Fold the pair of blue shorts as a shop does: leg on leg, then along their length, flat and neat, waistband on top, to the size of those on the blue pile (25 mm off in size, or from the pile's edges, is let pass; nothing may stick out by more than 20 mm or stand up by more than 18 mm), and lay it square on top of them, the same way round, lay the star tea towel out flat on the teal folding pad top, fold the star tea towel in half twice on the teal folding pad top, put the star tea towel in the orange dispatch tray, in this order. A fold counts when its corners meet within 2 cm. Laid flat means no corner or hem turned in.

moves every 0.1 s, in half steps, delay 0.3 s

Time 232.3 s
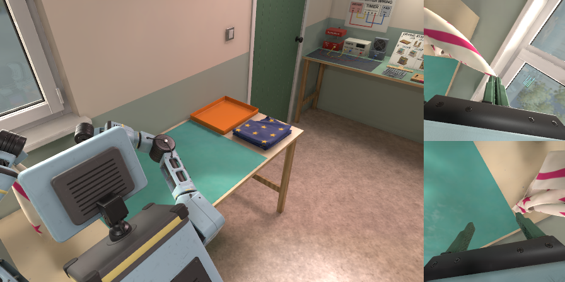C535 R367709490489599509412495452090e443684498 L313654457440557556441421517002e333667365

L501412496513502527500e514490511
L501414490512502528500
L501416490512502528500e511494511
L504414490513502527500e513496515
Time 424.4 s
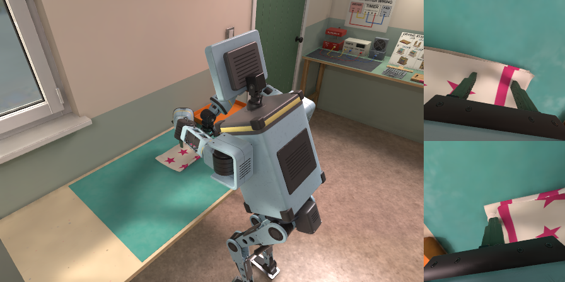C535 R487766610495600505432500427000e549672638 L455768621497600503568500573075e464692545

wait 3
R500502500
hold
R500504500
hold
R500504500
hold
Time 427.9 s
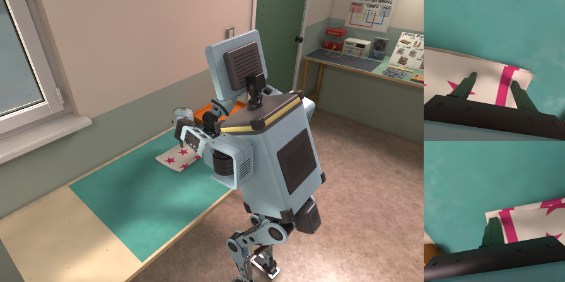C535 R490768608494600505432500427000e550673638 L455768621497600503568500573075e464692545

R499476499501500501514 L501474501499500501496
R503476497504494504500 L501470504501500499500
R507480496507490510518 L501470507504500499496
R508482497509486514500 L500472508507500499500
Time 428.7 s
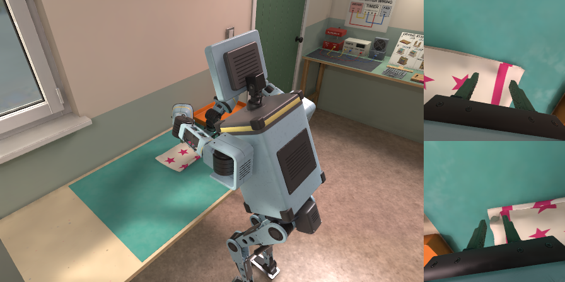C535 R491761607487599510438500422042e552667639 L455760622498600506568497573063e462688544

R504492496506492508500 L501484504504500499496
hold
L501498501500500500496
hold
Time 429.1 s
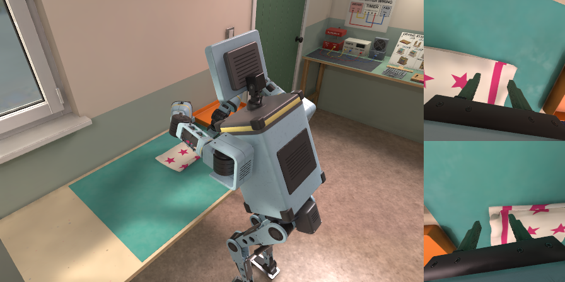C535 R493758606475596516447500415060e555664640 L456755624499599511568492573055e458684542

L501500501500500500496
L500500500
L500500500500500500496
hold
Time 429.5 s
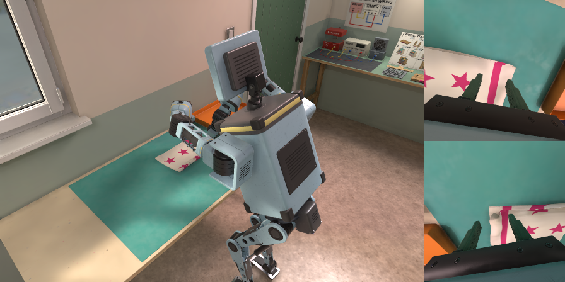C535 R493757606474595516448500415060e556663640 L456754624499599511568492573047e458684542

R500500500500500500497 L500502500500500500497
R499500501499504499500e496494496
R496498501496508496496
R493498501491516492500
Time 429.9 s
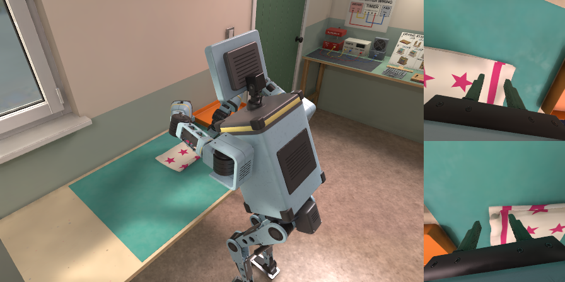C535 R493757606474595516448500415060e556663640 L456754624499599511568492573040e458684542

R492500503489522489496
R489502503489524489500
R490502501489522489496
R490500501487522487500
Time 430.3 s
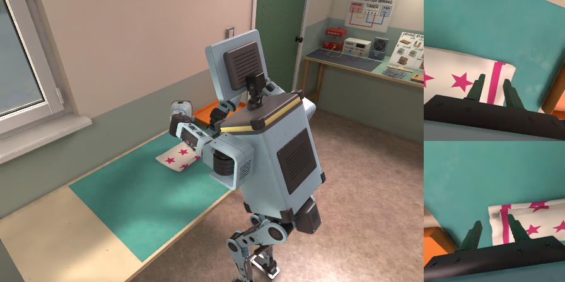C535 R492757606480597514440499420053e555663639 L456754624499599511568492573040e458684542

R489498503487524487496
R489498503489524489500
R492500500490522487496
R493506499493514493500
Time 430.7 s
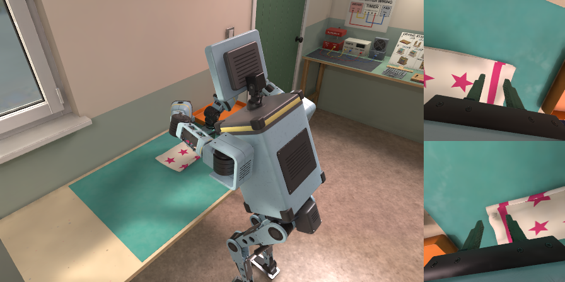C535 R490757607491599507427498431045e552665639 L456754624499599511568492573040e458684542

R494514500496508496496
R499516501
R500510500500500500496
hold
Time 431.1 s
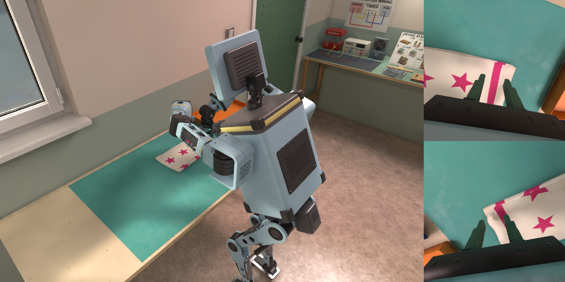C535 R488758607498600502419500442037e550668638 L456754624499599511568492573040e458684542

R501502499500500500496
hold
R500500500500500500496
hold
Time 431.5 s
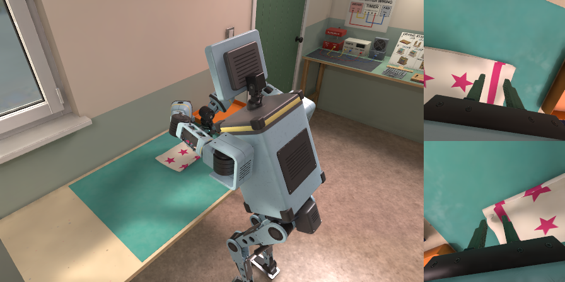C535 R488760607499600502418500442029e549669638 L456754624499599511568492573040e458684542

R499500501500500500496
R497502503500502500500
R496502501500502500497
hold
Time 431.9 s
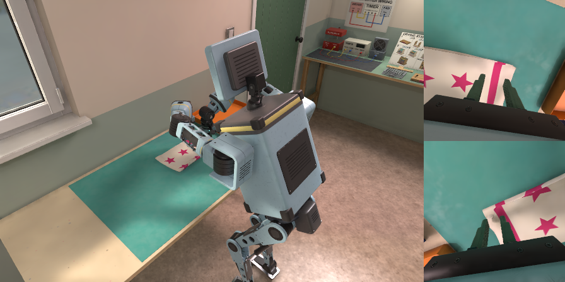C535 R488760607499600501418500442021e549669638 L456754624499599511568492573040e458684542

hold
hold
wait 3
R501504501
R501508501
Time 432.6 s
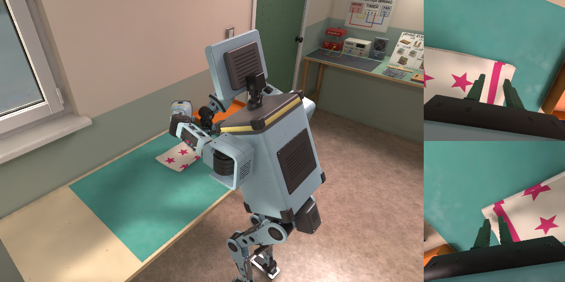C535 R487760607499600501418500443018e549670637 L456754624499599511568492573040e458684542

R501512501
R501516499
R500518500e493504496
R500520500
R499520499
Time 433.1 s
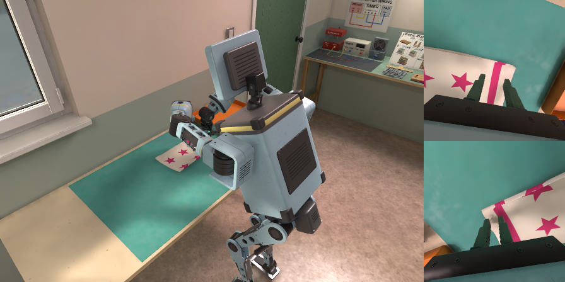C535 R488762607499600501418500443018e549671638 L456754624499599511568492573040e458684542

R501520499
R500512500
R500508500
hold
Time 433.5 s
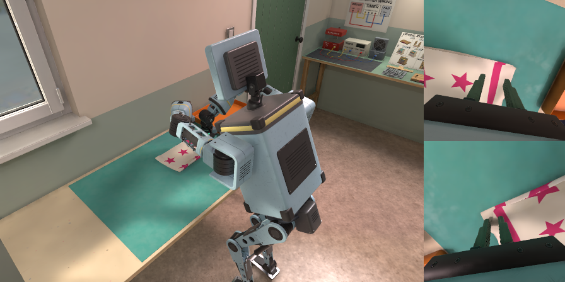C535 R488766607499600501418500443018e547672637 L456754624499599511568492573040e459684542

hold
hold
hold
R500502500
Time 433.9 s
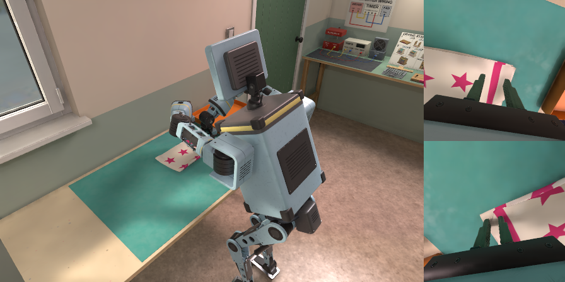C535 R488768607499600502418500443018e547674637 L456754624499599511568492573040e459684542

R500504500
R500506500
hold
R500504500500498500500 L500500500
R500506500
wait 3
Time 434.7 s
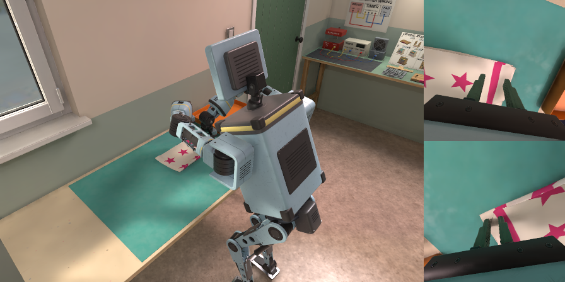C535 R488768607499600502418500443018e547674637 L456754624499599511568492573040e459684542

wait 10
R503506500500500500504
hold
R503506503500500500505
R506506503
R506506503500500500504
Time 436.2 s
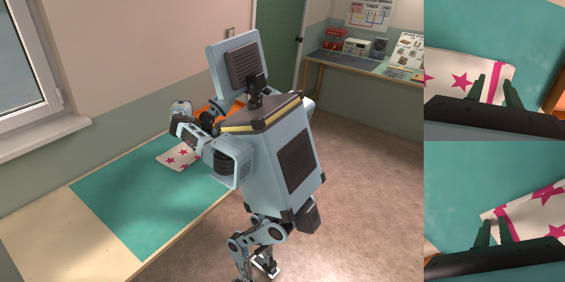C535 R488768607499600502418500442021e547674637 L456754624499599511568492573040e459684542

R506506503
R506506503499500499504
R506506503
R504506501
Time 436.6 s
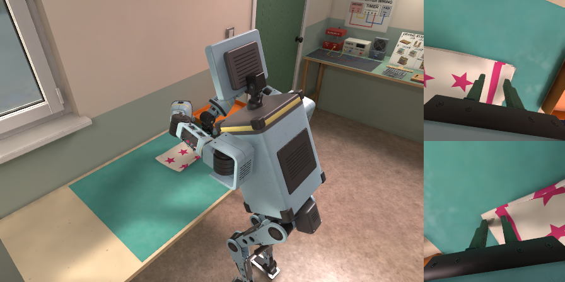C535 R489768607498600502418500442029e548674637 L456754624499599512568492573040e459684542

hold
hold
hold
R503508503
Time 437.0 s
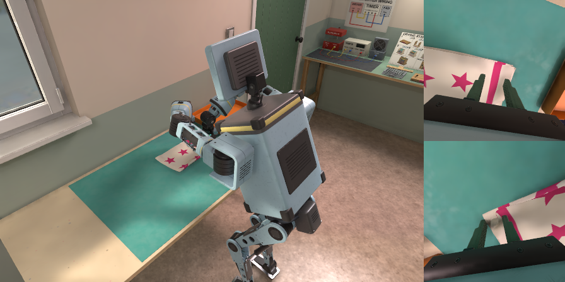C535 R489768608498600501418499442034e549674638 L456754624499599512568492573040e459684542

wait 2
R503498500 L500502492501500499497
R503488500 L498502479501500496496
R500472500 L495502465503500491496e457486464
R499462501501502501500 L497504455503500489496
R500470500501512507500 L501504456501500490495
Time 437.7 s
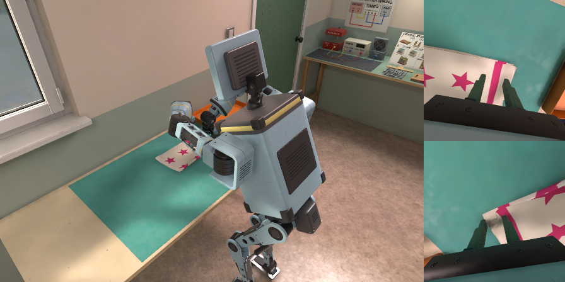C535 R490768608499600501418499442034e549674638 L456754623500599512568491573036e457683541

R503486497502522513500 L504504467501502493500
R504494499500526517500 L507502476500502494500
R504496499502528518500 L505504477500500494497
R504494499502528518500 L504504479500500494500
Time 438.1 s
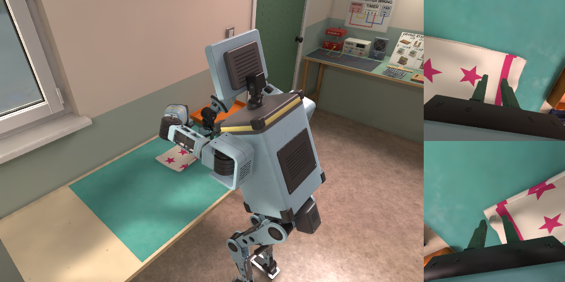C535 R489762608495600502415497447033e551670639 L456755614506599514567485572029e448681533

R506494497502528518503 L503506477500502494500
R506494497502528518500 L503506477499502496500
R504494499500528517500e514494506 L505506477499500496496e487494485
R504494499500528517496 L504504476500500494500
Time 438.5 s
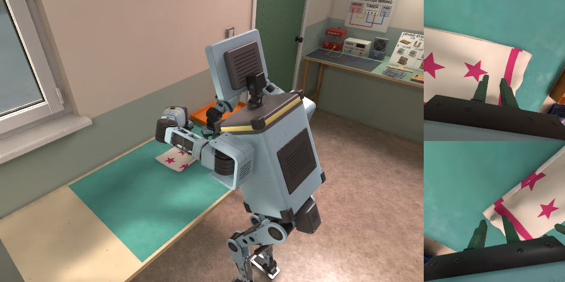C535 R490760607482598505407485465033e555668641 L457756609510598514567483572026e444681528

R504494499502528518500 L504504476500500494500
R503494497502528518500 L504504476499500496500
R503496497502528518500 L505506477497502494500
R501498499502528518500 L504506482
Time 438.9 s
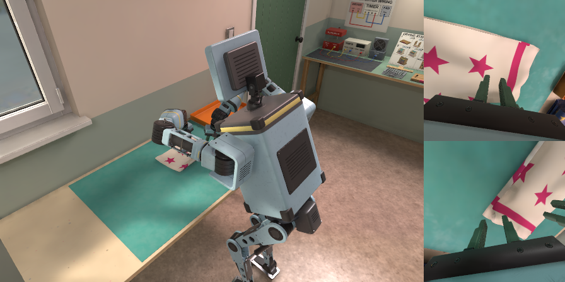C535 R491759607471595511405473485032e558667642 L458757604514598514567480572022e441681524

R501500499502528518500 L506506486500500497503
R500502497502528518503 L503508489
R500504497502528518500 L501508490500500500496
R499504499502526518497 L503508491
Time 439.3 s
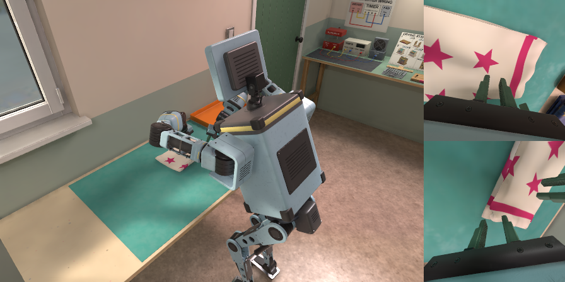C535 R492758607461590519408460504032e560670644 L459758600517598513567479571022e439681520

R499504499502528518500e490526499 L506506491
R500504500502528518500 L506508491
R500504500502528518500 L506508491
R501504501502528518500 L504508490
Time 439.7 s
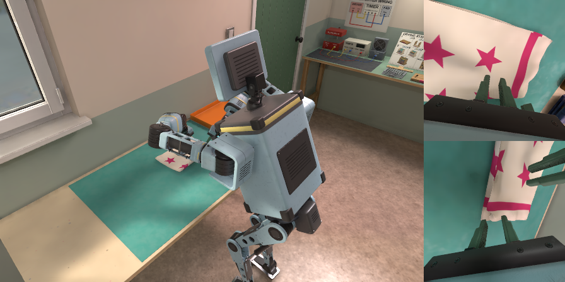C535 R492759606454584528417448522031e560676645 L460759598517598513567479571021e437682519

R500504500502528518500 L504506490
R500502500502526518503 L503506489
R500502500503526517500 L503508491
R501502499502520513496e483520489 L503506494
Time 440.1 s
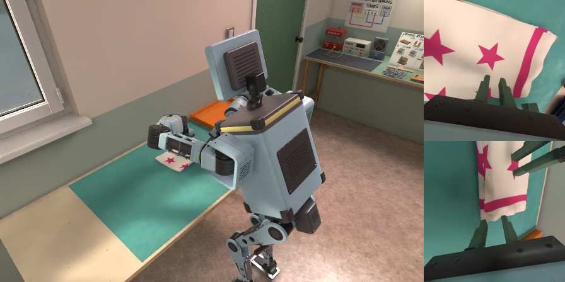C535 R492759606450578539432437538031e558683644 L461761596517598513567479571021e437682517

R500502500500514508500 L503504497
R501500501501508504500
hold
R500500500 L500500500
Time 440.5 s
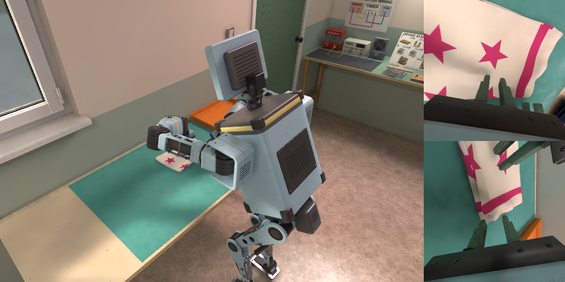C535 R492760606449572548446430547030e554689642 L462762594517598513567479571021e436682516

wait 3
L500510500
L499518501
L500522503e506506508
L501520504
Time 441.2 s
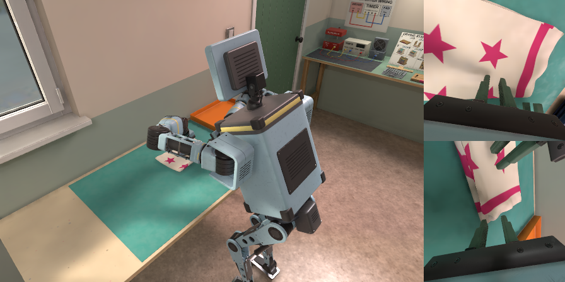C535 R492760606450571549448429548030e553690641 L462762594517598513567479571021e436682516

L500512503
hold
hold
L500500500
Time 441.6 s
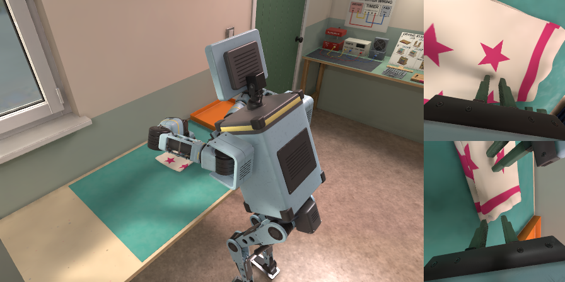C535 R492760606449571549448429548030e554690641 L462766595517598513567479571021e437684518

hold
L500502500
L501504501
L501506501
L501508501
hold
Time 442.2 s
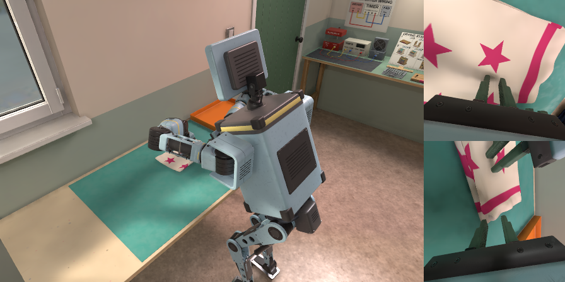C535 R492760606450571549448429548030e554690641 L462767595517598513567479571021e437685518

L501506499
hold
hold
hold
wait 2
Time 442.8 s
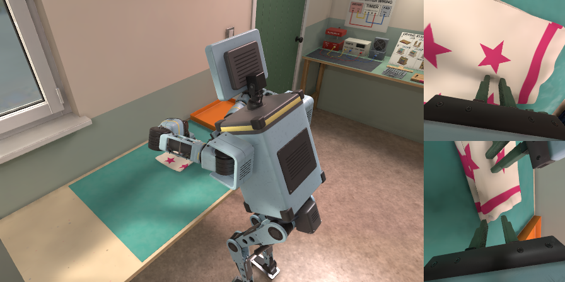C535 R492760606450571549448429548030e554690641 L462767595517598513567479571021e437685518

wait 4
R500502500
R500504500
R499506501499500501500
R499506501
R500508503
R497510503500498500500
R497510503
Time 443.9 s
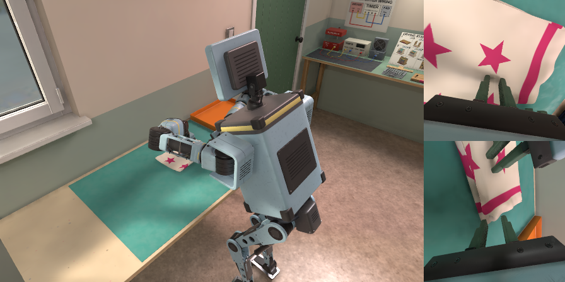C535 R492761606449571549449429548030e554690641 L462767595517598513567479571021e437685518

R494508503499498501500
R493508504
R493506507
R493504507
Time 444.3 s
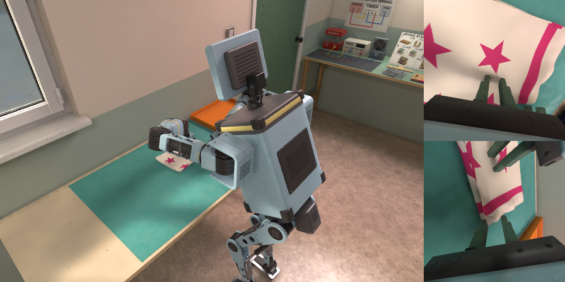C535 R491763607448571549448429548030e554691641 L462767595517598513567479571021e437685518

R493502507
R493502507
R492500509
R492500509
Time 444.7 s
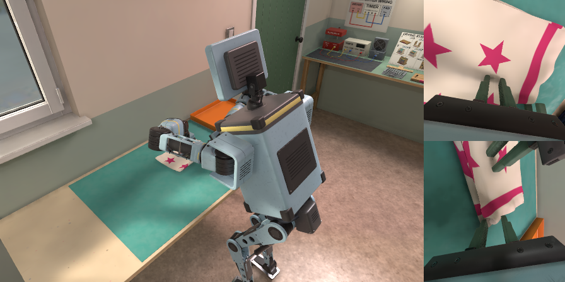C535 R490764608448571548448429548030e555692641 L462767595517598513567479571021e437685518

R493502507
R493502507
R492502506
R493500504
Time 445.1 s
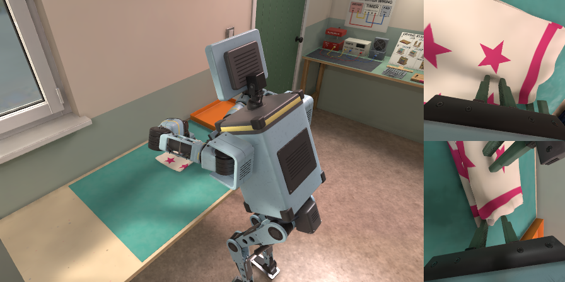C535 R488764610448571548448429548030e555692642 L462767595517598513567479571021e437685518

R496502504
hold
hold
hold
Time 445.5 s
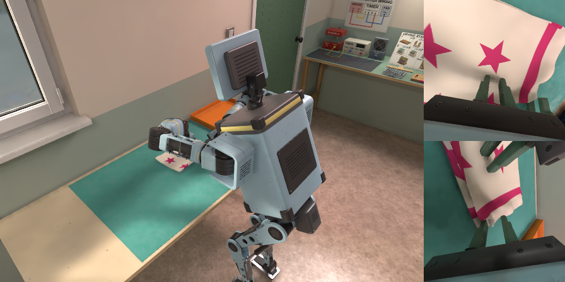C535 R487764611448571548448429548030e555691642 L462767595517598513567479571021e437685518

R501500499
R503500497
R506500494
R508500494
R510500493
R510500490
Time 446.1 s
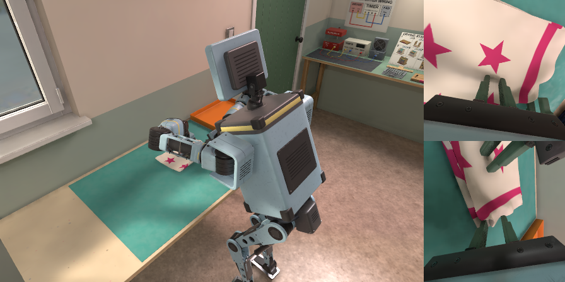C535 R487764611448571548448429548030e555692642 L462767595517598513567479571021e437685518

R510500490501502499500
R508498491
R507496490
R508494491
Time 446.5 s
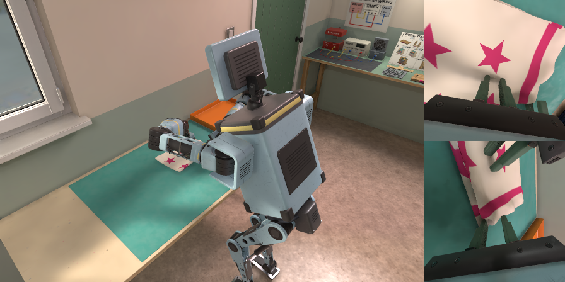C535 R489764609448571548448429548030e555692642 L462767595517598513567479571021e437685518

R507492496e499490501
R504488501
R503488500
R501488499
